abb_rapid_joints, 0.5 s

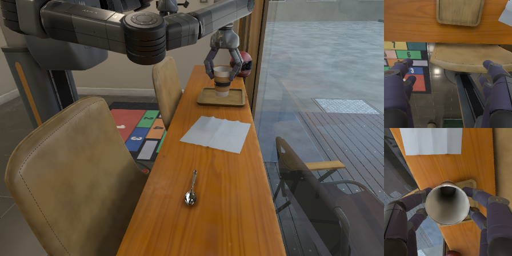R joints 77 12 -71 71 -107 101 71, 621 85 148, 0 -1 -100, -96 28 0, 62, tips 22 -42 176, 22 40 175, -22 39 175, -22 -41 176. L joints 100 84 -80 133 -76 104 -40, 371 245 271, 0 0 -100, 0 -100 0, 151, tips 22 88 176, 22 -88 176, -22 -88 176, -22 88 176. Torso joints 540. Camera 607 -899 436, -11 87 -49, 99 11 -2
T_ROB_R: MoveAbsJ [77.3,12.1,-71.5,70.9,-107.2,100.9,71.3], vmax, fine, tool0;
T_ROB_R: g_MoveTo 62.2;
T_ROB_R: Set_thumb [22.1,-41.5,175.9];
T_ROB_R: Set_index [22.1,39.9,175.3];
T_ROB_R: Set_middle [-22.1,39.2,175.5];
T_ROB_R: Set_ring [-22.1,-41.2,175.6];
T_ROB_L: MoveAbsJ [99.9,84.5,-80.4,132.6,-75.9,103.6,-40.2], vmax, fine, tool0;
T_ROB_L: g_MoveTo 151.3;
T_ROB_L: Set_thumb [22.1,87.6,175.9];
T_ROB_L: Set_index [22.1,-87.6,175.9];
T_ROB_L: Set_middle [-22.1,-87.6,175.9];
T_ROB_L: Set_ring [-22.1,87.7,175.9];
Set_torso [539.9];

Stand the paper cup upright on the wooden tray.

T_ROB_R: MoveAbsJ [78.7,-3.0,-73.5,56.0,-109.2,97.4,72.2], vmax, fine, tool0;
T_ROB_R: g_MoveTo 47.3;
T_ROB_R: Set_thumb [22.1,-39.3,175.6];
T_ROB_R: Set_index [22.1,35.7,174.7];
T_ROB_R: Set_middle [-22.1,35.9,175.3];
T_ROB_R: Set_ring [-22.1,-36.2,174.9];
T_ROB_L: MoveAbsJ [99.9,84.4,-80.4,132.5,-75.9,103.6,-40.1], vmax, fine, tool0;
